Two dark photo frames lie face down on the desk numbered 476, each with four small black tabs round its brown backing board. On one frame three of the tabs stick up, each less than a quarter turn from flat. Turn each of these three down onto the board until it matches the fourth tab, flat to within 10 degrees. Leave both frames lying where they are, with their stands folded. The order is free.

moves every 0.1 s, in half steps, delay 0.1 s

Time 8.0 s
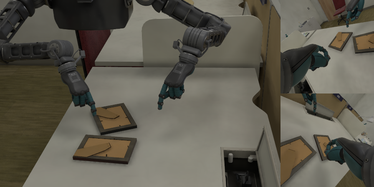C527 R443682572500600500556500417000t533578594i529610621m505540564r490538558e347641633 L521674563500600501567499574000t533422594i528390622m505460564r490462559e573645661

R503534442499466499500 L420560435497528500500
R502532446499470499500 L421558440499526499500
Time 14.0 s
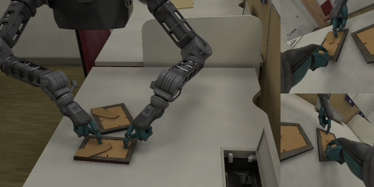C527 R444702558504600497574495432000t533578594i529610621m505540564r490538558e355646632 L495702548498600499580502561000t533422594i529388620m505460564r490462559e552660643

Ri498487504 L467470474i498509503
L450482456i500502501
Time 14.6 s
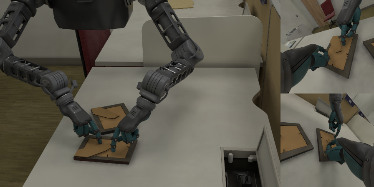C527 R444702558504600497573495432000t533578594i529610621m505540564r490538558e355646632 L483698537500600500580500561000t533422594i528392622m505460564r490462559e540659631

hold
L501502504
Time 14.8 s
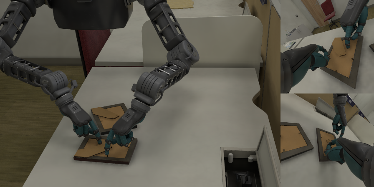C527 R444702558504600497574495432000t533578594i529609621m505540564r490538558e355646632 L480697534500600500580500561000t533422594i529391621m505460564r490462559e537658628

Ri499488504
L500504503
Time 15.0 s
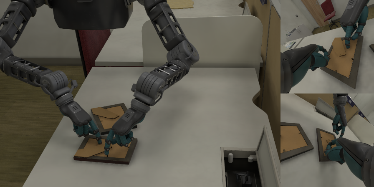C527 R444702558504600497573495432000t533578594i528609621m505540564r490538558e355646632 L480697534500600500580500561000t533422594i529390621m505460564r490462559e537658628

L500514506
L501522507
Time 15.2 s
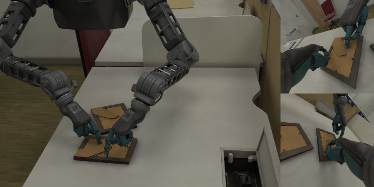C527 R444702558504600497573495432000t533578594i529609622m505540564r490538558e355646632 L480698534500600500579500561000t533422594i529390621m505460564r490462559e537658628

L502518514
Ri499489503 L502508520
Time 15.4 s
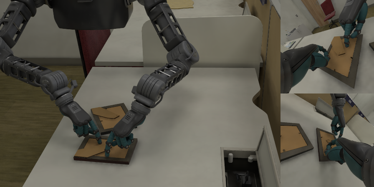C527 R444702558504600497573495432000t533578594i529609622m505540564r490538558e355646632 L480700534500600500579500561000t533422594i529390621m505460564r490462559e537659629

L504506518
L502512514i501501501
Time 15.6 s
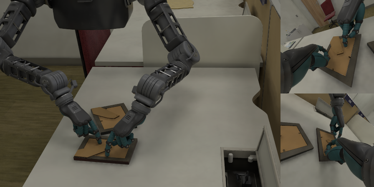C527 R444702558504600497573495432000t533578594i529609622m505540564r490538558e355646632 L480700536500600500579500561000t533422594i528389621m505460564r490462559e538660630

L503516511
Ri498490503 L501518510501502499500
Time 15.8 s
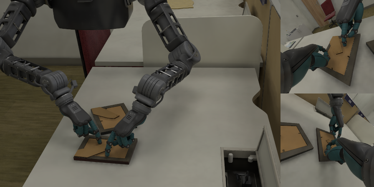C527 R444702557504600497573495432000t533578594i529609622m505540564r490538558e355646632 L481701536499600499579501561000t533422594i528386620m505460564r490462559e538660631

L503516511i502506502
L501512513i502507503
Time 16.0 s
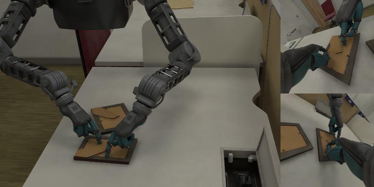C527 R444702557504600497573495432000t533578594i529609622m505540564r490538558e355646632 L481701537499600499579501561000t533422594i528385619m505460564r490462559e539660632

Ri498491503 L501510516
L501506518i503509503
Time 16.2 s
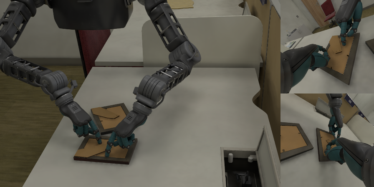C527 R444702557504600497574495432000t533578594i529609622m505540564r490538558e355646632 L481701537499600499579502561000t533422594i528384619m505460564r490462559e539660632

L503488527i503511504
L504472543i503512504
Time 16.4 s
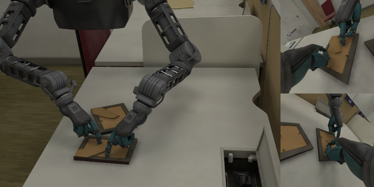C527 R444702557504600497574495432000t533578594i529609622m505540564r490538558e355646632 L481701538499600499579501561000t533422594i529386620m505460564r490462559e539661632

Ri498490503 L511472567i500505502
L514486588i499498499
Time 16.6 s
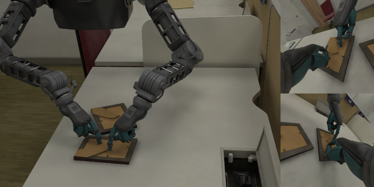C527 R444702558504600497573495432000t533578594i528610622m505540564r490538558e355646632 L482698543500600500580500561000t533422594i531395623m505460564r490462559e542660634

Ri498490502 L518500601i498495498
L517502594
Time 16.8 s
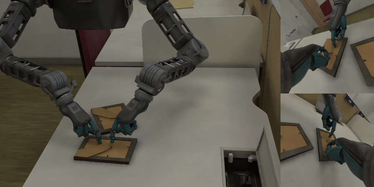C527 R444702558504600497574495432000t533578594i528609622m505540564r490538558e355646632 L484697552500600500580500560000t533422594i530394622m505460564r490462559e548661640

L511502558
Ri499489503
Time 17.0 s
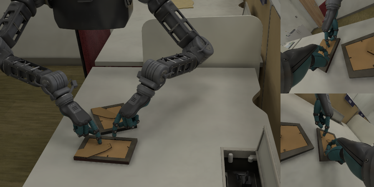C527 R444702558504600497573495432000t533578594i528610621m505540564r490538558e355646632 L485697559500600500580500560000t533422594i529391621m505460564r490462559e554661647

Ri500490503
Ri500490504
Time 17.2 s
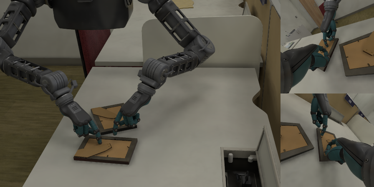C527 R444702558504600497573495432000t533578594i528610621m505540564r490538558e355646632 L485697562500600500580500560000t533422594i529391621m505460564r490462559e555660649

hold
L501508501
